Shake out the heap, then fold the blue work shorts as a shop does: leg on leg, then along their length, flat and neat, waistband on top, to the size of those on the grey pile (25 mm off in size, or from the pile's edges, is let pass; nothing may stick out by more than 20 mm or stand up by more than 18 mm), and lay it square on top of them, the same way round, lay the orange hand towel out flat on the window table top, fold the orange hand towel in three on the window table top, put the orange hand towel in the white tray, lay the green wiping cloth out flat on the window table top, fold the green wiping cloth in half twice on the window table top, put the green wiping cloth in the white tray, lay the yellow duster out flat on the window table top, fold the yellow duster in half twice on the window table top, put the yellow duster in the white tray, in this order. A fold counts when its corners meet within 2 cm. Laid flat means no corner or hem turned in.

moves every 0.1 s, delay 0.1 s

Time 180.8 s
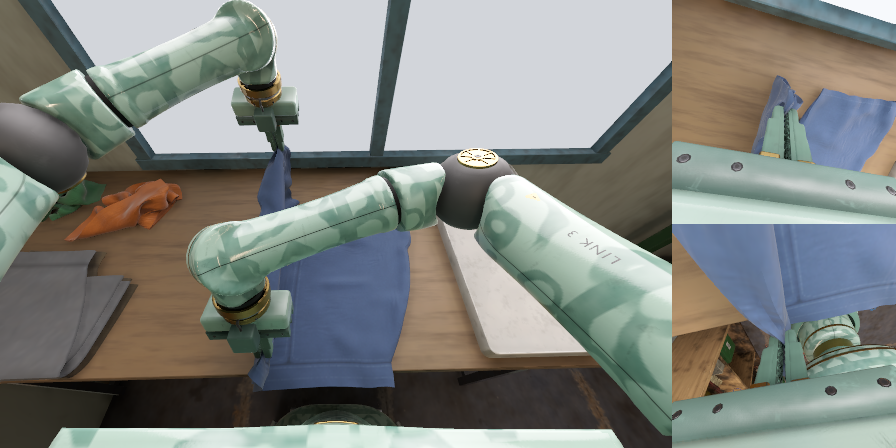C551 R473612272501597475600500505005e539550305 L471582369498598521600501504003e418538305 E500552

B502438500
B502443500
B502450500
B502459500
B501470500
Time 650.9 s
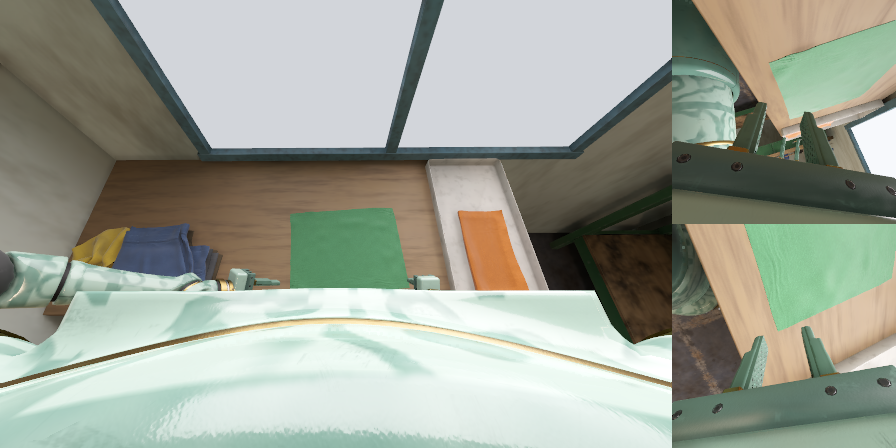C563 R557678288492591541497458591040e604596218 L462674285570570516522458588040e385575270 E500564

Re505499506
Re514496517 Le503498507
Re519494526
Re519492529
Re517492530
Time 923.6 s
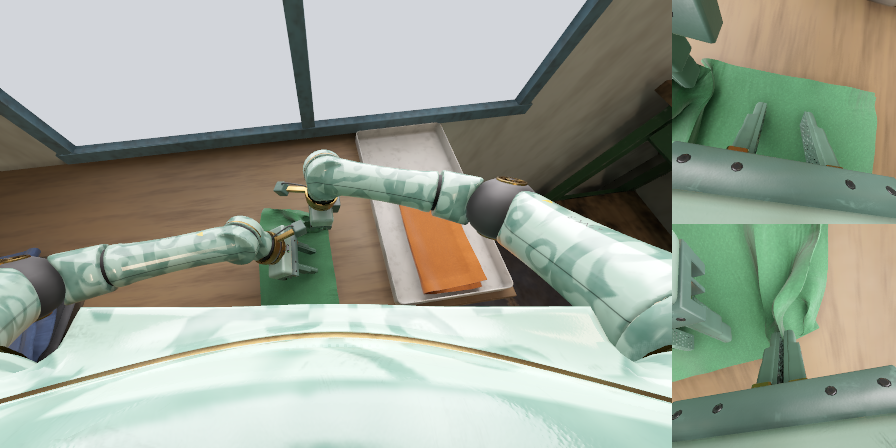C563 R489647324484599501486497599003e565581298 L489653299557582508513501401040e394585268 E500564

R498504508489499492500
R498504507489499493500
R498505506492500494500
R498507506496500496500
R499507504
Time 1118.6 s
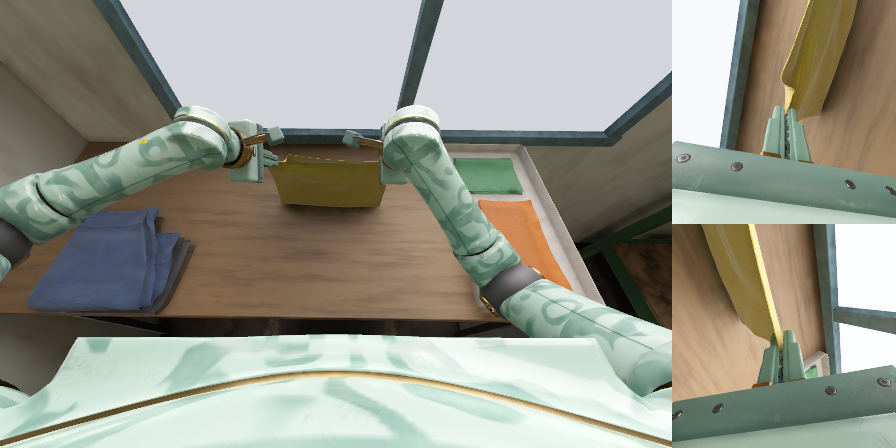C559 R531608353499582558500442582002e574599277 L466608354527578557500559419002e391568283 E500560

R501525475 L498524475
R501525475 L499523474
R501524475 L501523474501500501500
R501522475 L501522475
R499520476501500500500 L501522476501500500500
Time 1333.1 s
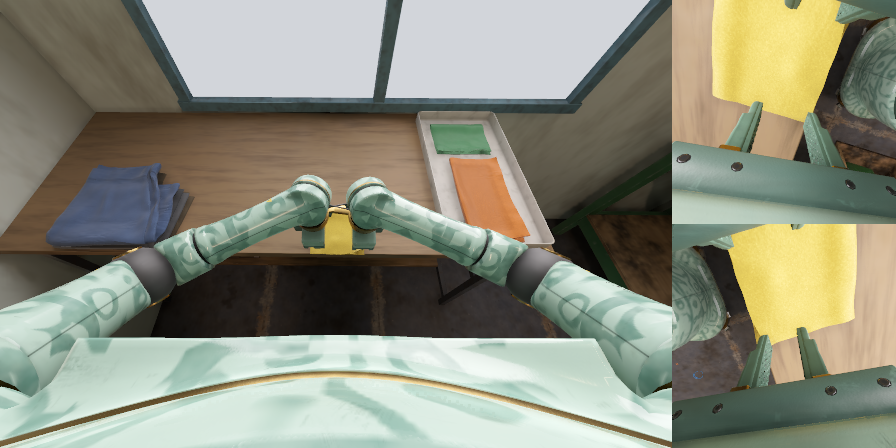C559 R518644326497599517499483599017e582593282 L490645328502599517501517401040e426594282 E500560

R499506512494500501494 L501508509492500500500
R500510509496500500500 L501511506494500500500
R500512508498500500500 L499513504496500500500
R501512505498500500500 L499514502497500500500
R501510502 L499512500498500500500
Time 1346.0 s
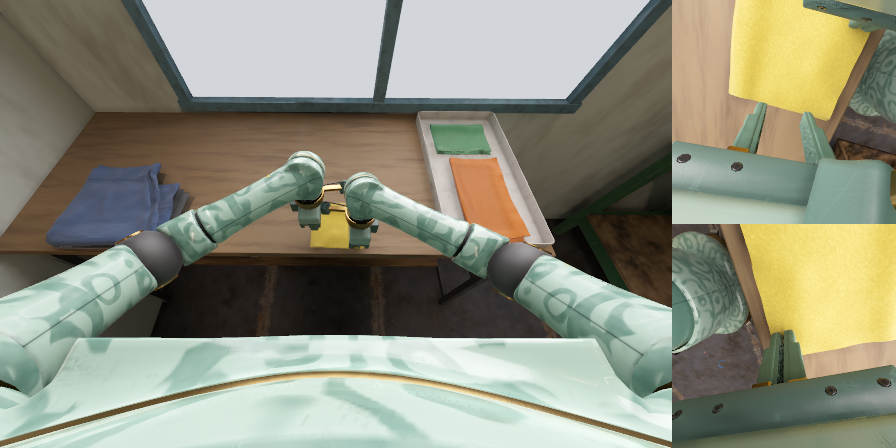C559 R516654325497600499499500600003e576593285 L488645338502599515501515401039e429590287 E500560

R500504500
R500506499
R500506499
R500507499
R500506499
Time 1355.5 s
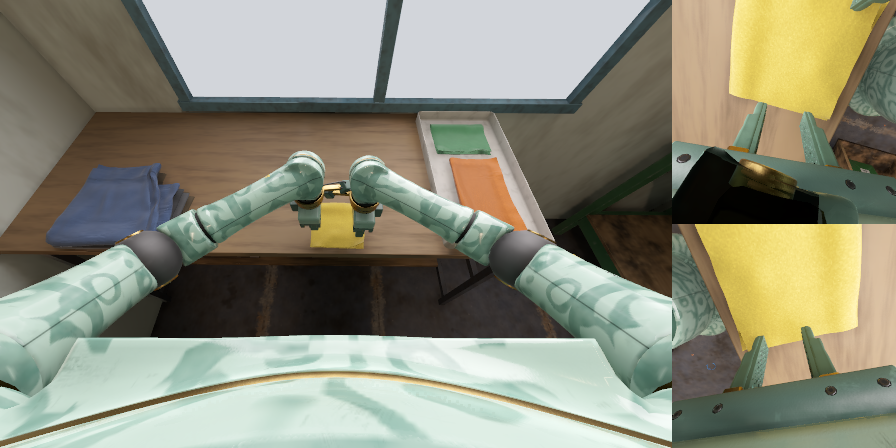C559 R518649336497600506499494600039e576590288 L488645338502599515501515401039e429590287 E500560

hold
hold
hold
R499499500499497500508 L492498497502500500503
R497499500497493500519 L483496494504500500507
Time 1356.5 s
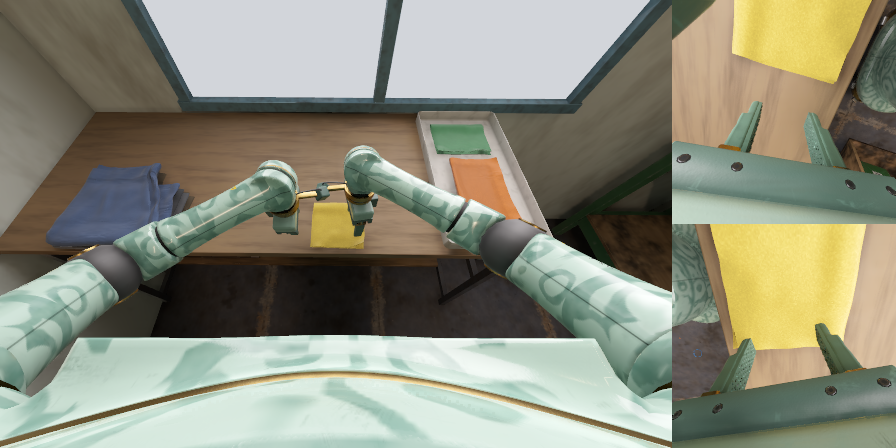C559 R516648339497600500479499598075e572587292 L473642334502597525501525403049e415590281 E500560

R491503499499484499505 L488498494503500500500
R490503500500483500500 L492499495503500500500
R489503500500483501505 L493500495503500500500
R490503500500483500500 L493501495503500500500
R490503500500483500505 L493500496
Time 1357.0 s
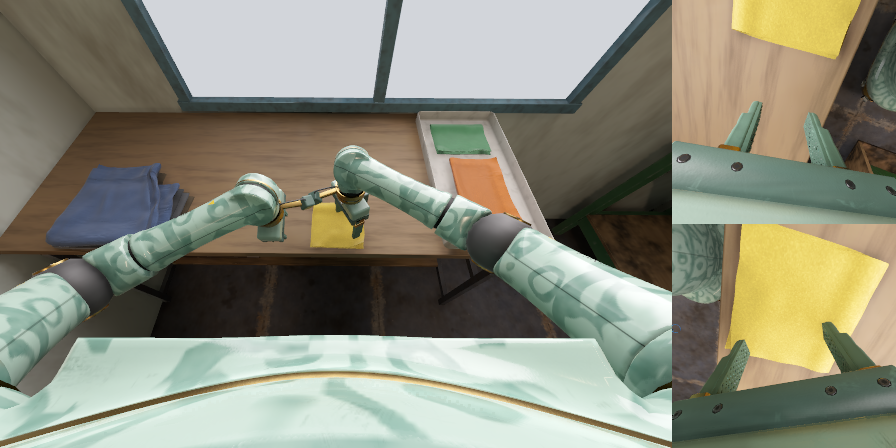C559 R510649339498600497450501587084e566586294 L467641331502595532501532405049e406590275 E500560

R491503501500483500500 L494499496502500500500
R491503501500485500500 L494500496503500500500
R494504500501490500500 L496500497
R497506499501495501500 L498499498
R499508499500498501500
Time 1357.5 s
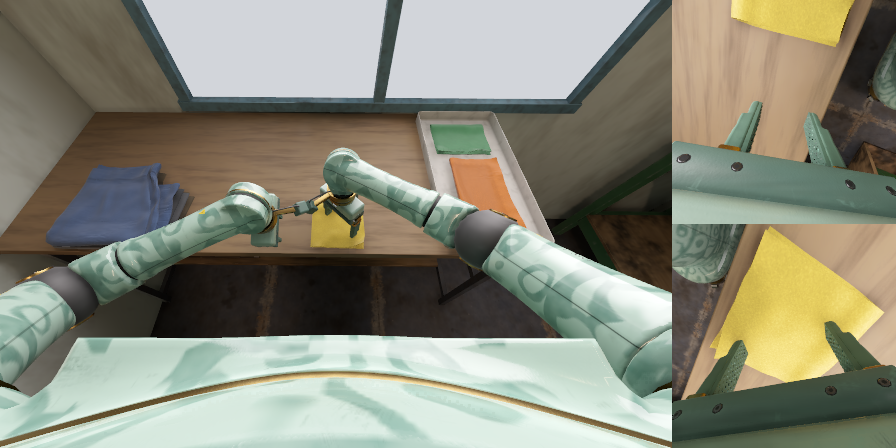C559 R506651340499600497430501571089e561585294 L464641330502594535500535406049e403590272 E500560

R500507500
R500506499
R500506499
hold
hold
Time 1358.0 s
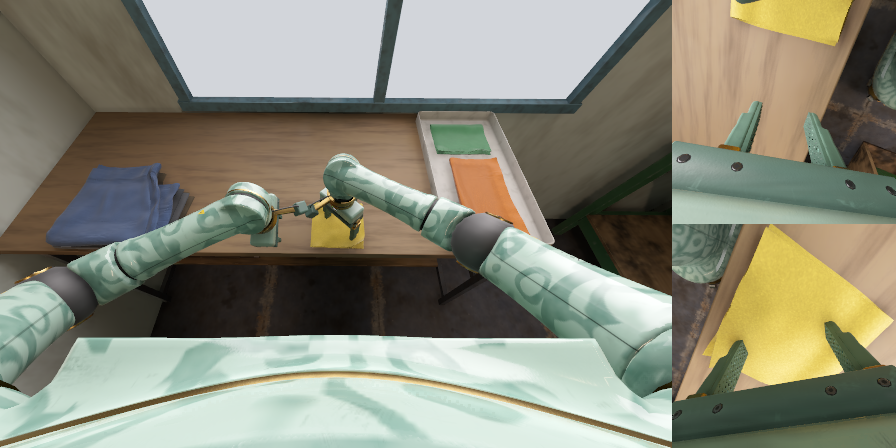C559 R506655340498600497429501570090e560586294 L464641330502594535501535406049e402590272 E500560

hold
hold
hold
hold
hold
R501502499
hold
hold
hold
hold
R500501500
hold
hold
hold
hold
R501502499
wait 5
R500501500
hold
hold
R501501499500501500500
R501501498500503500500
R501502498500506500500
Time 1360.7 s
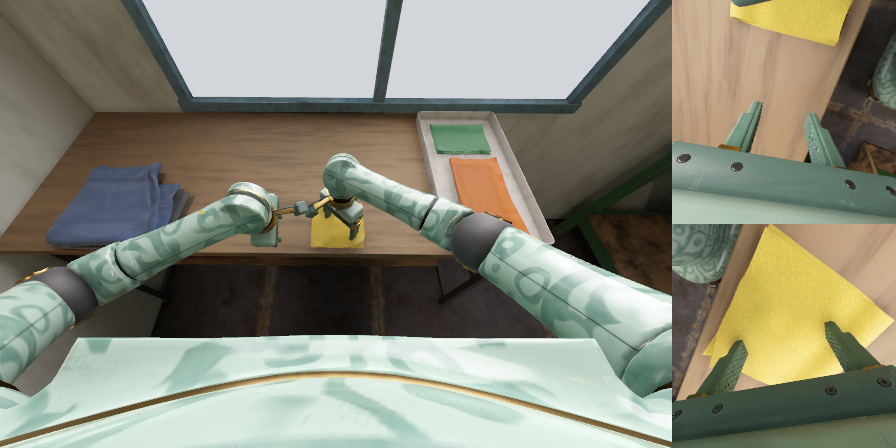C559 R506655339499600497430501571089e559586294 L464641330502594535501535406049e402589272 E500560

R501502497500509500500
R502501496500511500500
R502501496500512500500
R502502496500512500500
R502502496500512500500
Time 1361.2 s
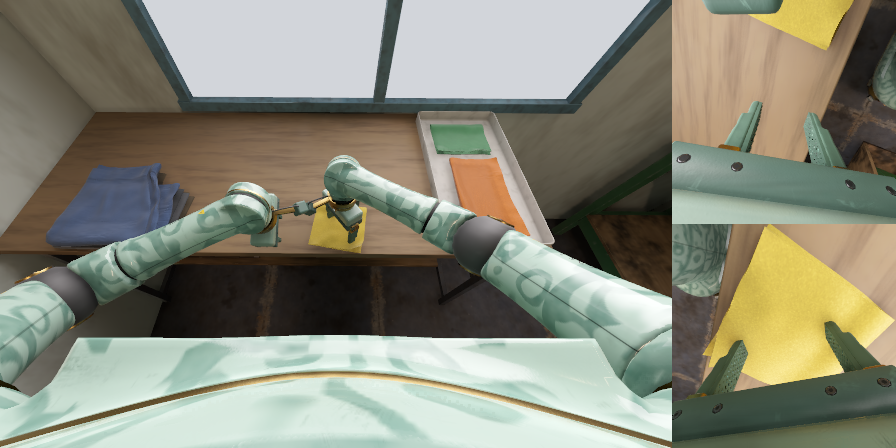C559 R507655338498600497443501582089e561587293 L464641330502594535501535406049e402589272 E500560

R502502496500512500500
R501501496500512500500
R501501496500512500500
R501502496500511501500
R502502496500512501500
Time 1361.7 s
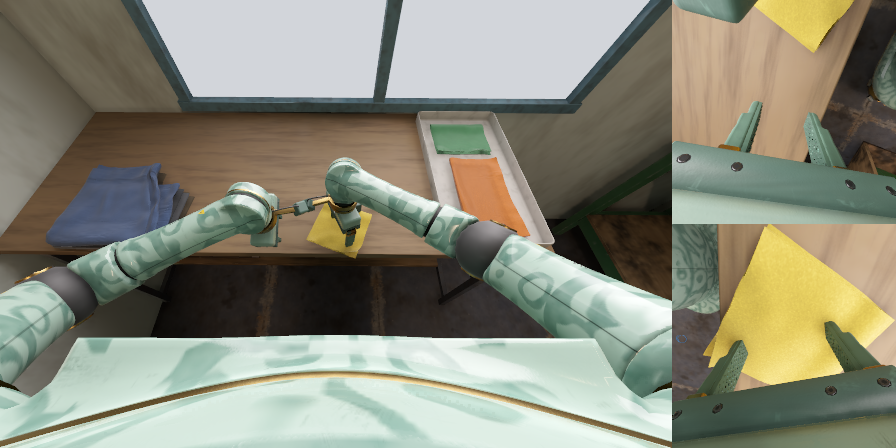C559 R507655336498600498461501592089e562588292 L464641330502594535501535406049e402589272 E500560

R502502496500512500500
R502502496500512500500
R501501496500512500500
R501501496500512500500
R501502496500512500500
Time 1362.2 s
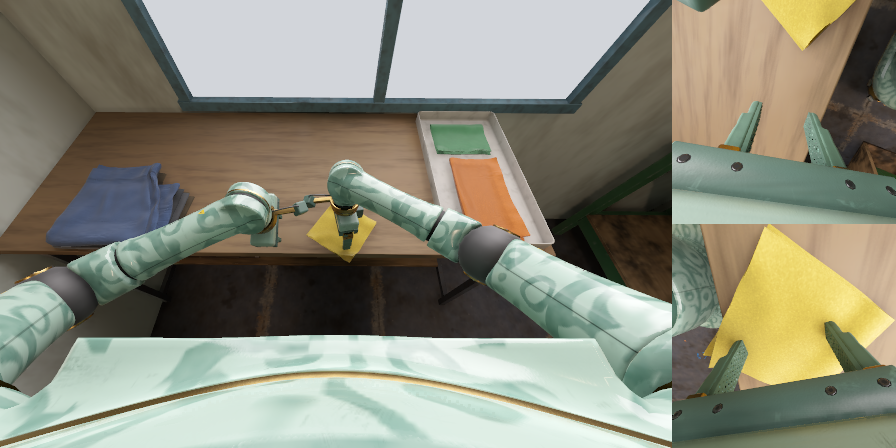C559 R508655334497600498482501598089e563589290 L464641330502594535501535406049e402589272 E500560

R502502496500511500500
R502502496500510500500
R501501497500508500500
R501501498500505500500
hold
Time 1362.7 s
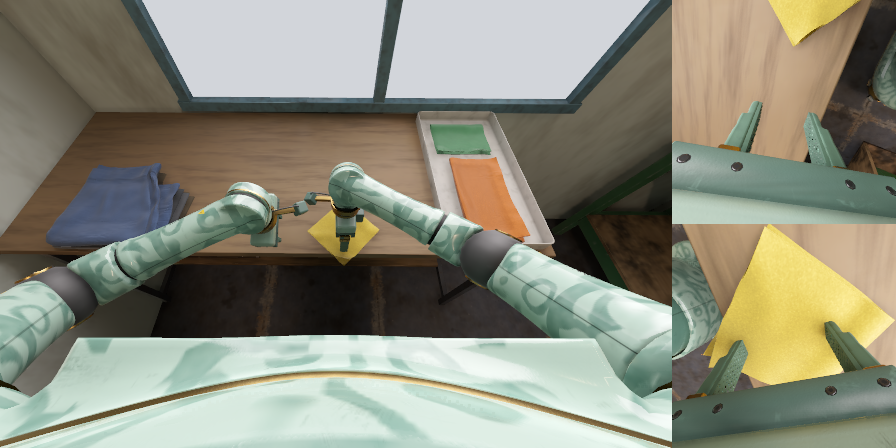C559 R508655333497600499498501600089e564591289 L464641330502594535501535406049e402589272 E500560

hold
R500497499
R500494498500501500497
R500490498501501500500
R500487496503500500482
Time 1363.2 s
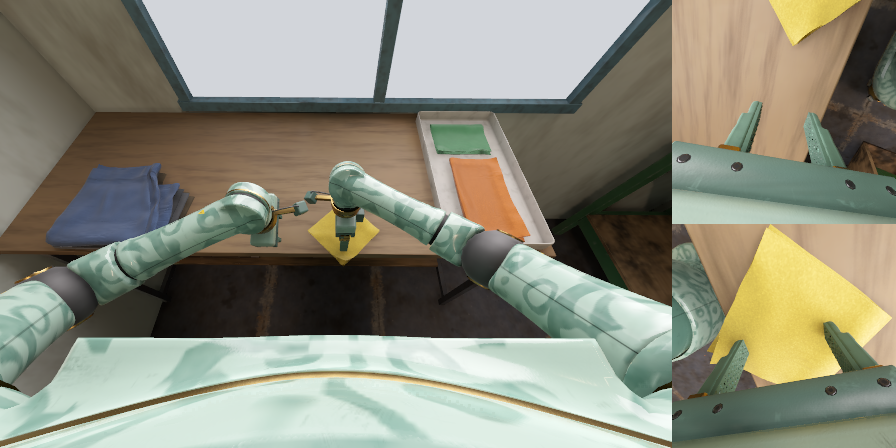C559 R508653332497600499500501600086e565591289 L464641330502594535501535406049e402589272 E500560

R501486491508500500500
R500487485512500500482
R500488482515500500500
R500489481515500500487
R500493482515500500500
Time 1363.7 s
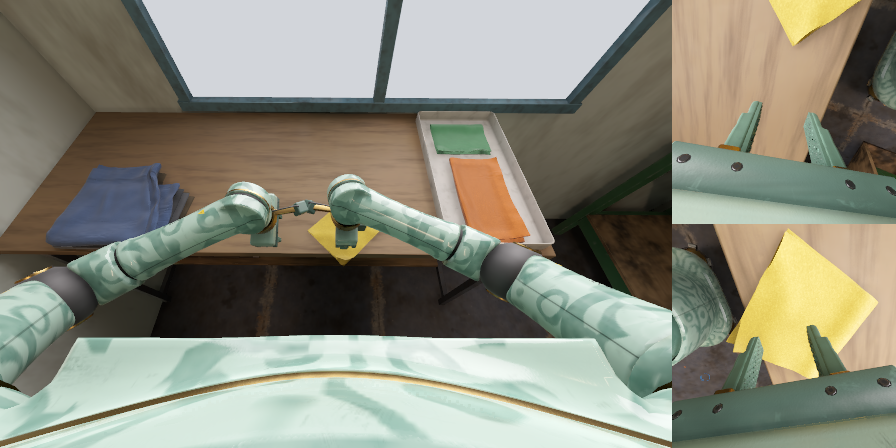C559 R508646326497598519500481598039e573594285 L464641330502594535501535406049e402589272 E500560

R500498483515500499488
R500502482515500499500
R500504482515500500494
R500506485513500500500
R499507489509500500500
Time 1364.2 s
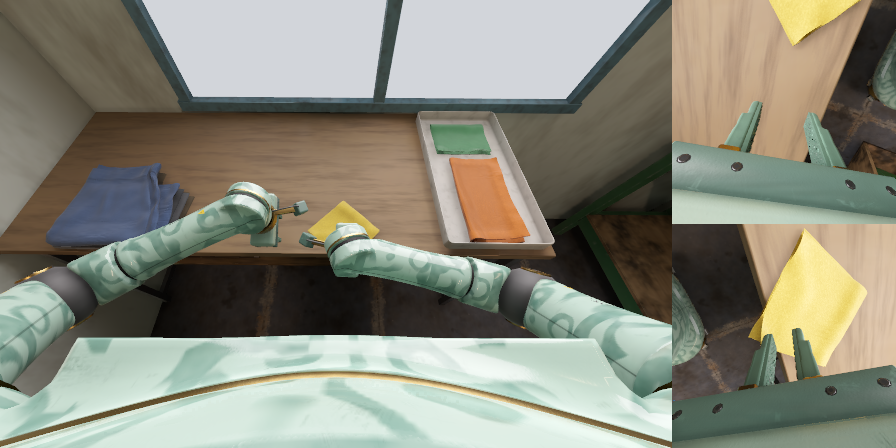C559 R509646317497589545500455589020e579599276 L464641330502594535501535406049e402589272 E500560

R499509495
R499510500502500500500
R500510502
R501510502500500500500
R501509502
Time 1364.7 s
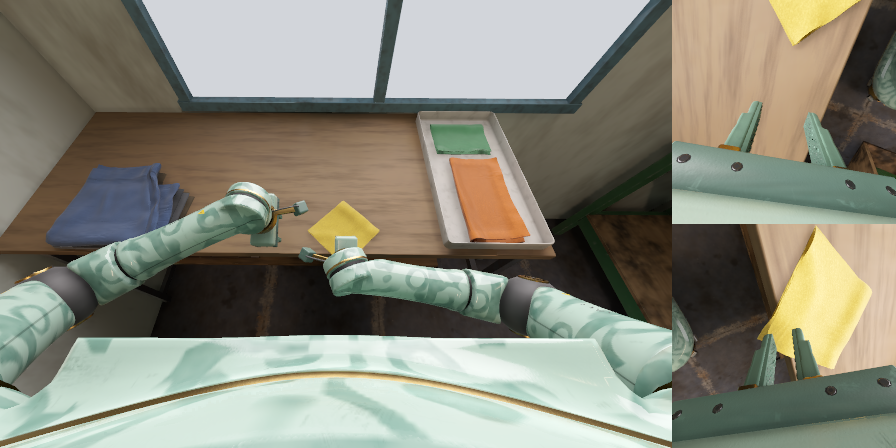C559 R508651316497586550500449586020e579600273 L464641330502594535501535406049e402589272 E500560

R500507502
R500506501
R500505501
R501505500
R501504500
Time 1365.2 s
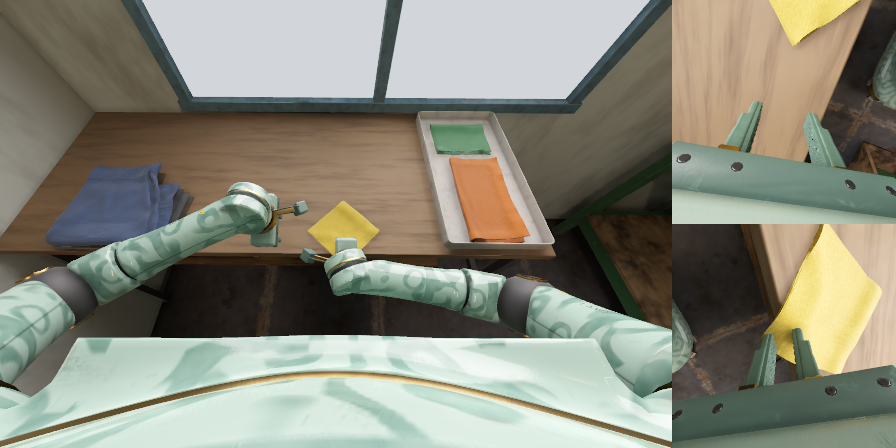C559 R508655316497586550500450586020e579600273 L464641330502594535501535406049e402589272 E500560

hold
hold
hold
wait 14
R500496500
R500492500
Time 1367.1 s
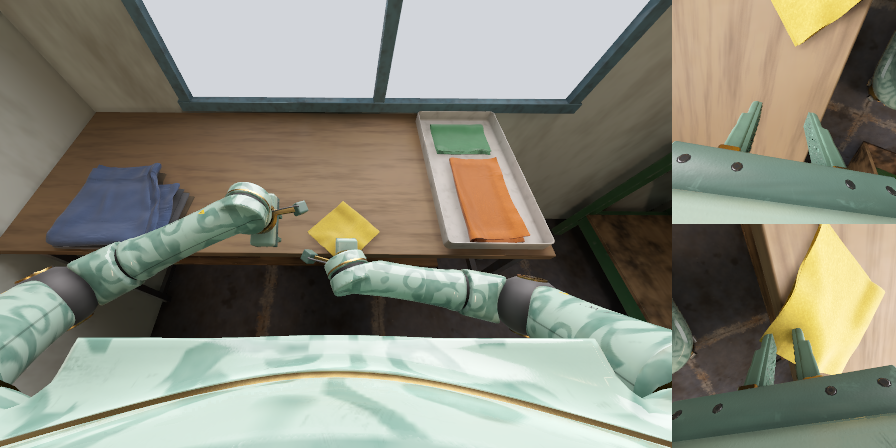C559 R508656316497586550500450586020e579600273 L464641330502594535501535406049e402589272 E500560

R499488500499500500500
R499487500498500500508
R499487504497499500500
R499488508494499500515
R500490512491500500500
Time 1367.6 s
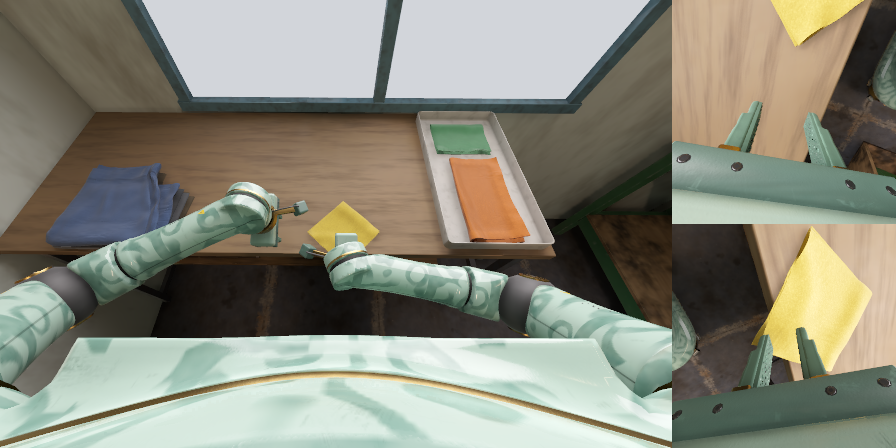C559 R508650317497588548499452588028e579600274 L464641330502594535501535406049e402589272 E500560

R500491515488501500515
R500490517487500500500
R500490517487500500512
R500490515489500500500
R499491512491500500500
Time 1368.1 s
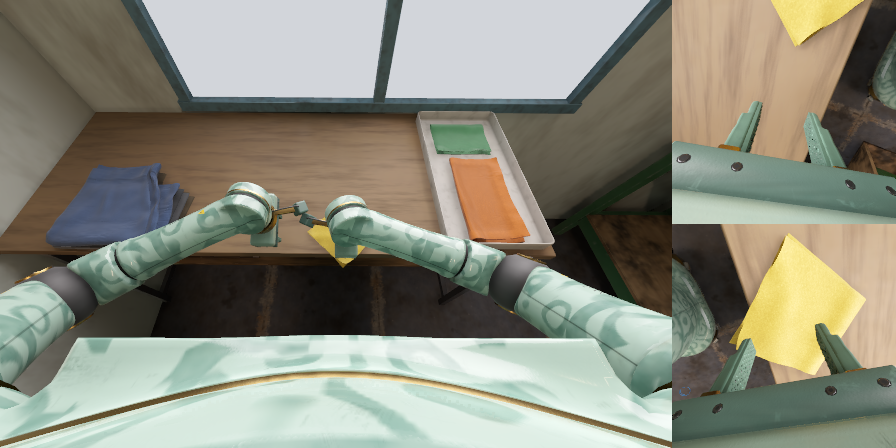C559 R508645325497596529499471596070e575596282 L464641330502594535501535406049e402589272 E500560

R500495507494500500500
hold
hold
hold
R500504503497500500506
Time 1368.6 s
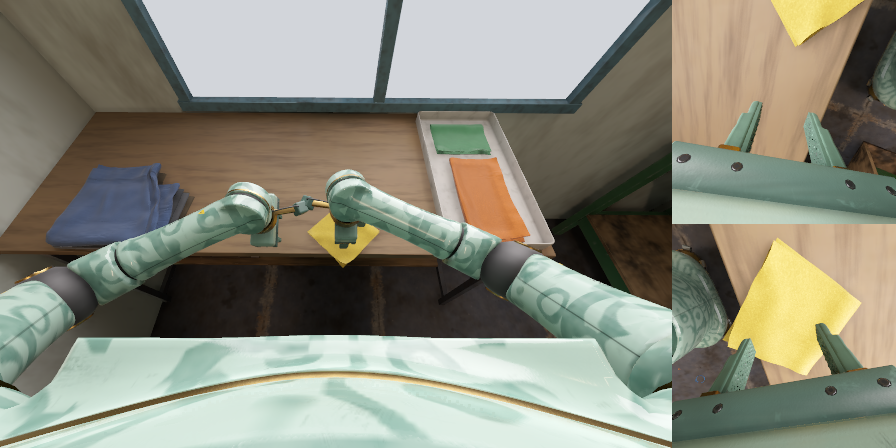C559 R508643328497598519499481598070e573593285 L464641330502594535501535406049e402589272 E500560

R500510506493500500516
R500513508489500500500
R500515508488500500504
R500514507490500500500
R501511506493500500500
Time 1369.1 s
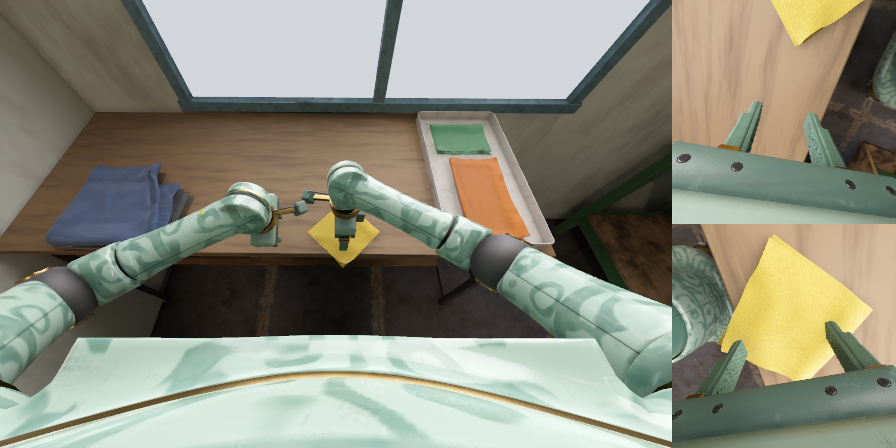C559 R508648332497600505499495600090e568591288 L464641330502594535501535406049e402589272 E500560

R501509503
R501508500
R500507498
R500505498
R500503499
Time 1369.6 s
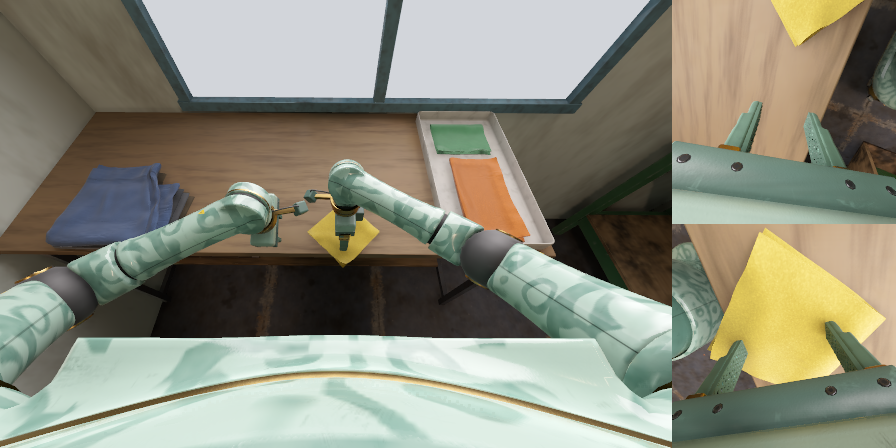C559 R508653333497600499499501600090e564591289 L464641330502594535501535406049e402589272 E500560

hold
hold
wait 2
R500501500
R500502500
hold
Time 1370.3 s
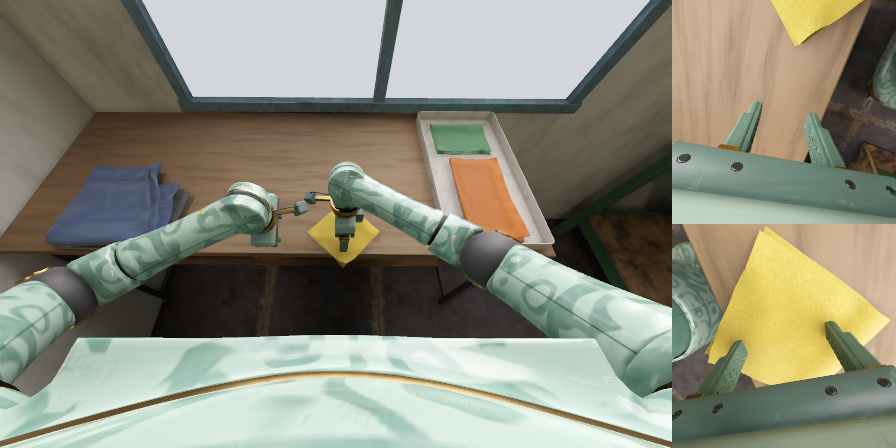C559 R508654333497600499499501600090e564591288 L464641330502594535501535406049e402589272 E500560

R500501499
R500502499
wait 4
R500501500500498501500
R500502501500495501500
R500502502500493500500
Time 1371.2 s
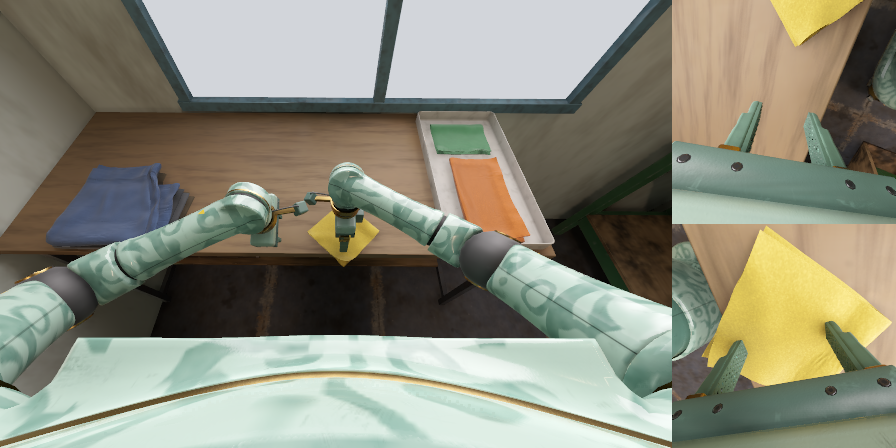C559 R508655333497600499497501600090e564591289 L464641330502594535501535406049e402589272 E500560

R500501502500490500500
R499501502500489500500
R500501502500489500500
R500501503500488500500
R499501503500488500500
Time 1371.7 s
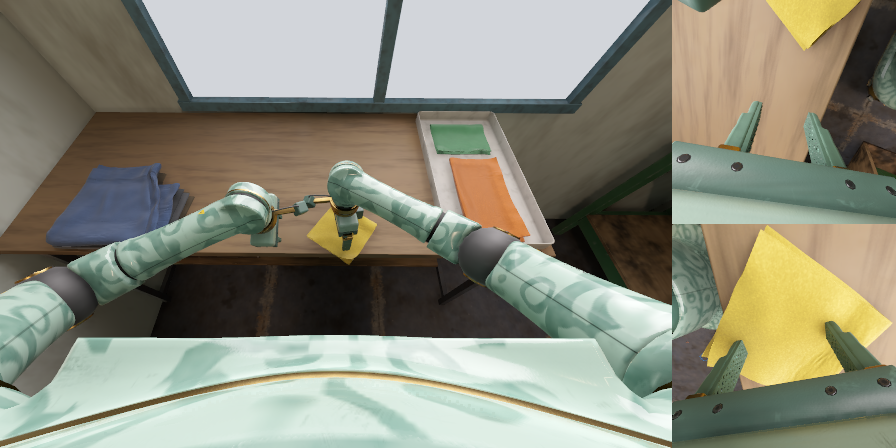C559 R508655334497600498479501598090e564590290 L464641330502594535501535406049e402589272 E500560

R499501502500488500500
R499502502501488500500
R500502502501489500500
R500501503500489500500
R500501503500488500500
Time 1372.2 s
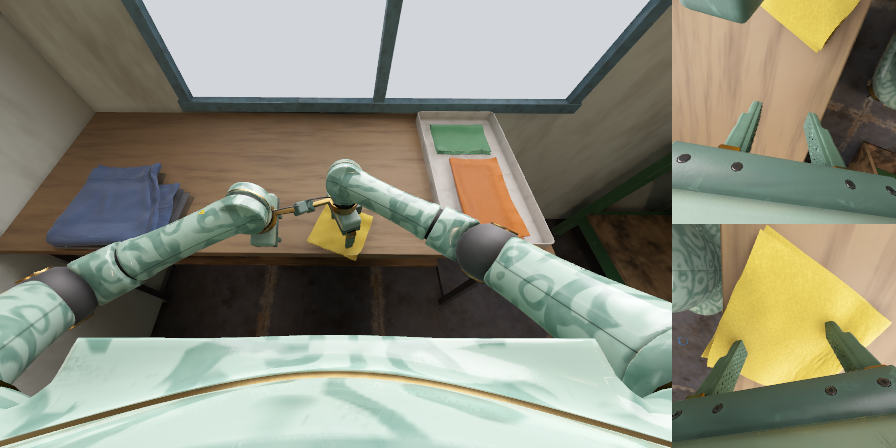C559 R507655336498600498459501591090e563589291 L464641330502594535501535406049e402589272 E500560

R500501503500488500500
R500501503500489500500
R499502503500489500500
R499501502500488501500
R499501502500488501500
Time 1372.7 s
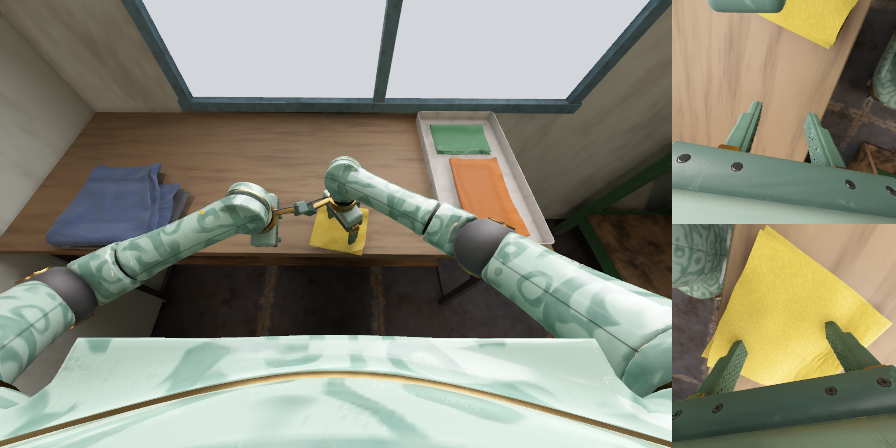C559 R507655338498600497441501581090e561587292 L464641330502594535501535406049e402590272 E500560

R500502502501489500500
R500502502501491500500
R500501502500493500500
hold
hold
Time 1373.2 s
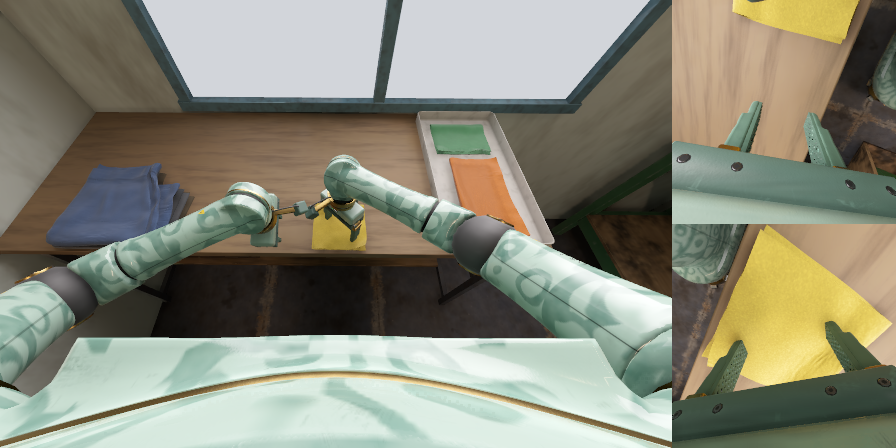C559 R506655339498600497429501570090e560586293 L464641330502594535501535406049e402589272 E500560

hold
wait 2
R500497500
R501494500
R501490500
R501487500501501500495
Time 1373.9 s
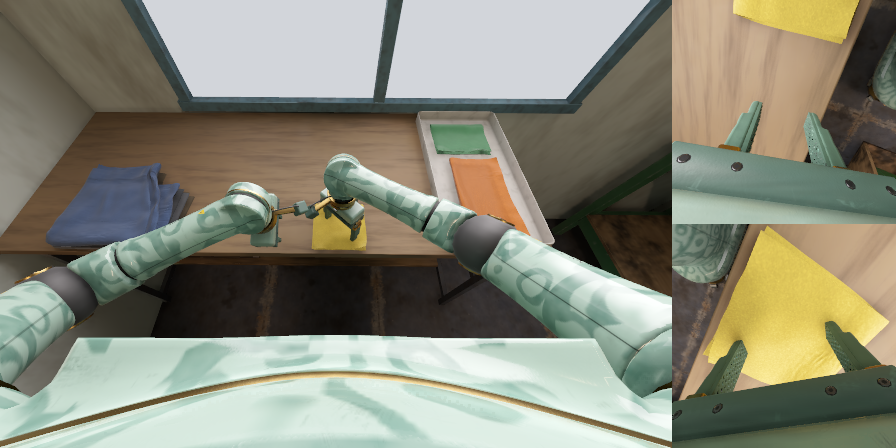C559 R506654338498600497429501570090e561586293 L464641330502594535501535406049e402589272 E500560

R502488500501504500500
R504492500501508500492
R507496500501513501500
R508497500502516501492
R509497500502516501500
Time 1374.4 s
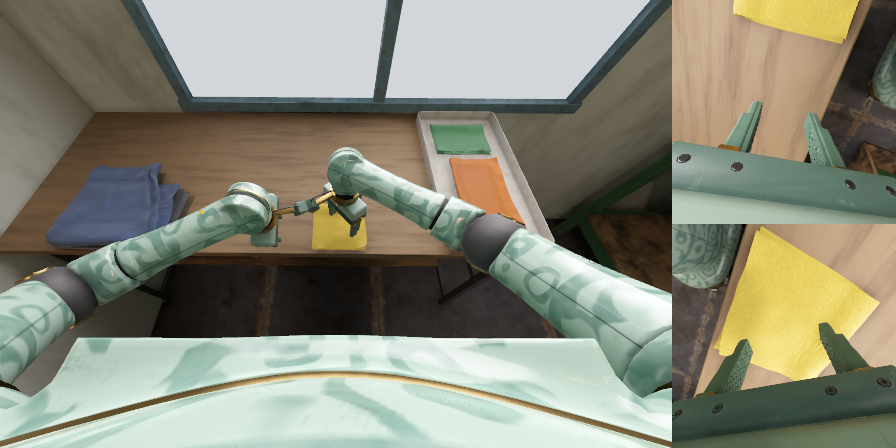C559 R508649339497600499437499578077e565586293 L464641330502594535501535406049e402589272 E500560

R508497500502516501492
R508497500502517501500
R509497501502517501492
R509498501502516501500
R509498501502516501492
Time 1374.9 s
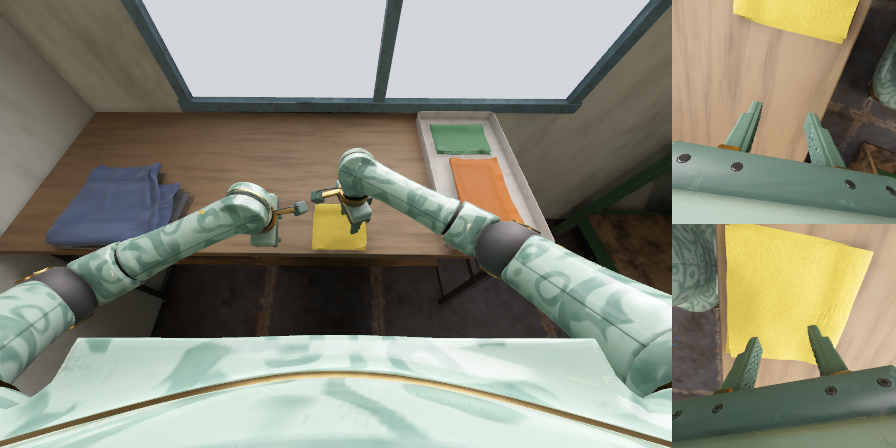C559 R513647339496600504465494593053e570588291 L464641330502594535501535406049e402589272 E500560

R508497501502516501500
R508497502502516501495
R507498501502514501500
R506499501502512500500
R503499500501507500500
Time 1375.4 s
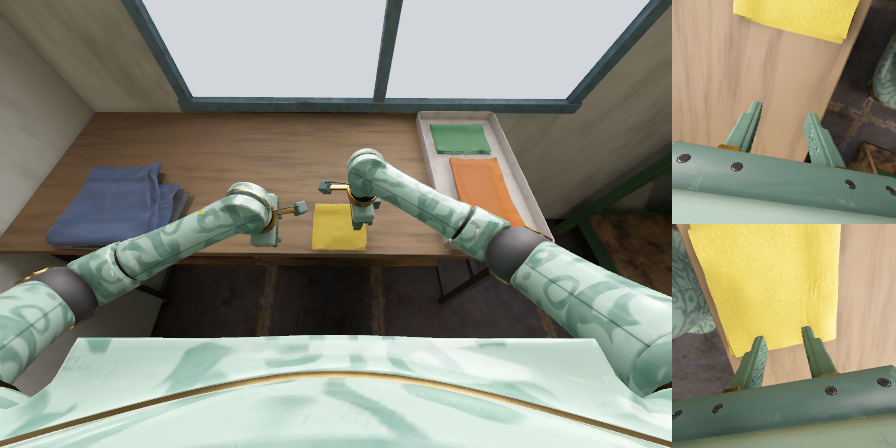C559 R517646339496599509493490599040e575589289 L464641330502594535501535406049e402589272 E500560

hold
hold
hold
hold
R500500500
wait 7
L507501503498500500503
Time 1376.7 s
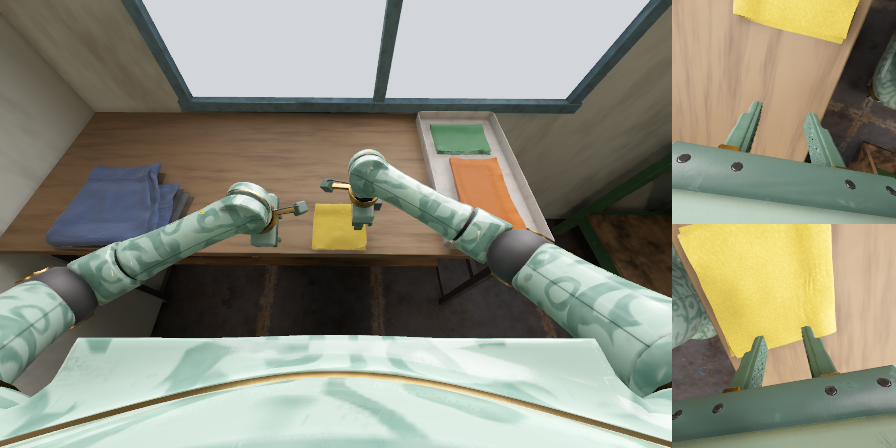C559 R518646339497599510499490599040e575590289 L464641330502594535501535406049e402589272 E500560

R501500501499500500500 L515503507496500500497
R502501502 L522505510494500501500
R502501502499500500500 L526506511492500501495
R501501502498500500500 L528506513491500500500
R501501502 L529506514491500499500
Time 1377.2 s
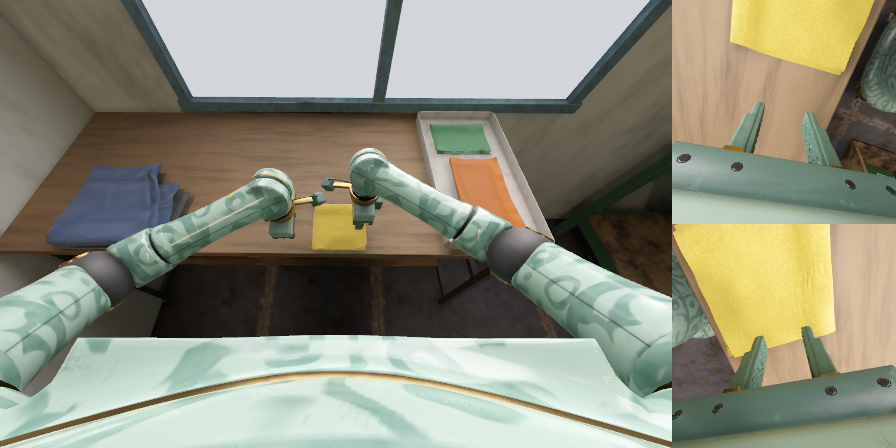C559 R518647340497600509499491600040e575589289 L474644334502597525500525403044e412591279 E500560

R501501502499500500500 L528506513492500500500
R501501501499500500500 L527506512492500500496
R500502501498500500500 L526506511492500500500
R500503502498500500500 L523506511493500500500
R500506502498500500500 L515507508495500500500
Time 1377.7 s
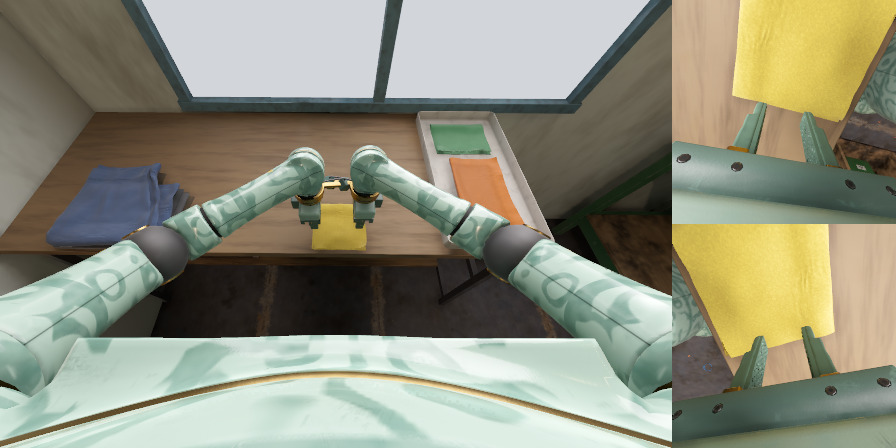C559 R519648341497600506499494600040e573589290 L489648341502600509500509400040e432589289 E500560

R500508501498500500500 L507509504496500499500
R500509501498500500500 L501509502498500499500
R500509502498500500500 L500509501498500500500
R500508502498500500500 L500509501498500500500
R500507502498500500500 L500507501
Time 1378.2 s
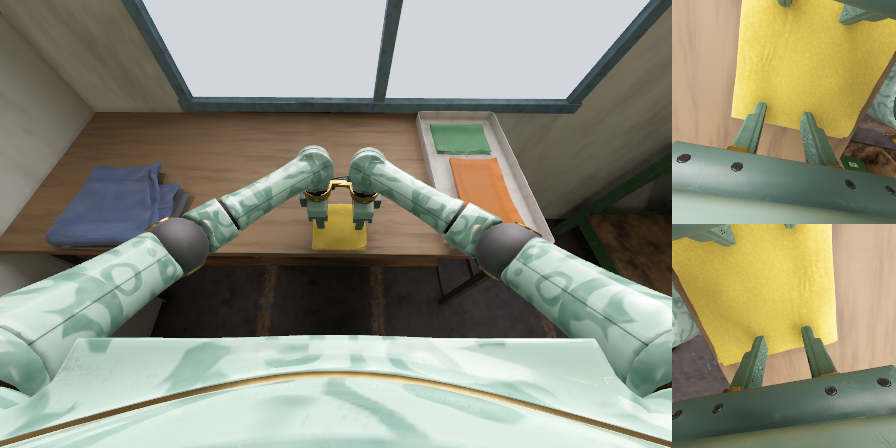C559 R519653343497600501499499600040e570588291 L492653343502600502500502400040e440587292 E500560

hold
L500500500500500500500
hold
hold
L500500499
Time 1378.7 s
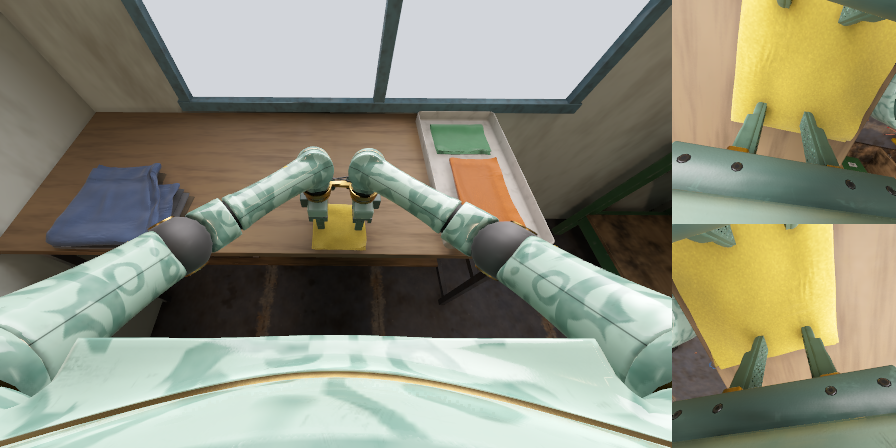C559 R519654343497600500499500600040e568588291 L492654344502600502500502400040e441587292 E500560

hold
R500500500
R500501500 L500501500
R500501500 L500502500
R500502499
L500501499
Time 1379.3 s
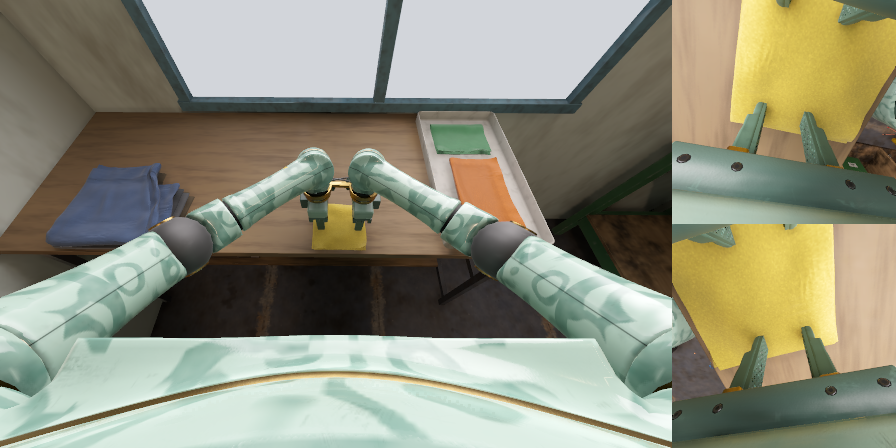C559 R519654343497600500499500600040e568588291 L492655344502600502500502400040e442587292 E500560

hold
L500501500
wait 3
R500502500
L500501500
R500501499
hold
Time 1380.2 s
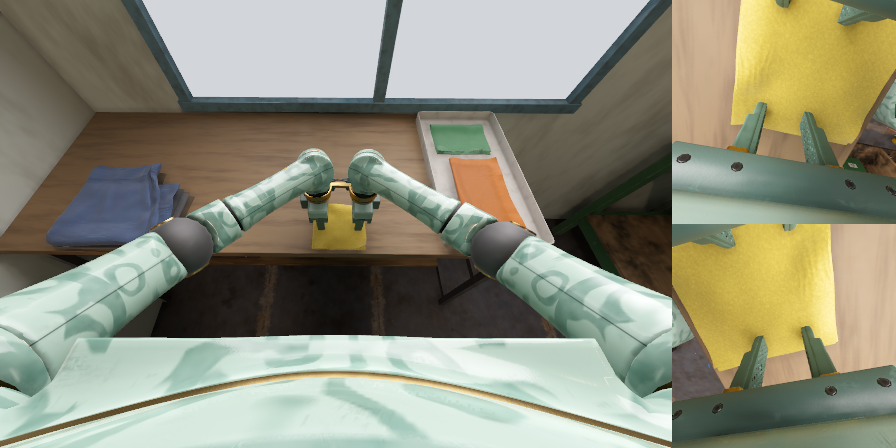C559 R519654343497600500499500600040e568588291 L492655344502600502500502400040e442587292 E500560

L500501500
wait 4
R500501499 L500501499
R500501497 L500501497
R501501494 L500501494
R500501491 L500501492
R500501490 L500501490
